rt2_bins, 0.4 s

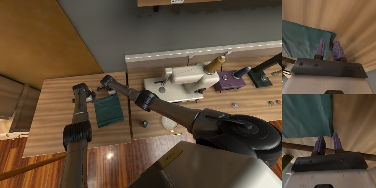R 582 -9 49, -15 4 -99, 95 -26 -15, 25. L 631 166 50, -14 3 -99, 95 -27 -15, 25. Base. Head -34 69. Camera 206 -31 809, 30 -20 -93, -56 -83 0

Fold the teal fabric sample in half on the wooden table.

0 128 128 161 128 128 128 187 128 128 161 128 128 128 187 128 128 128 128 128
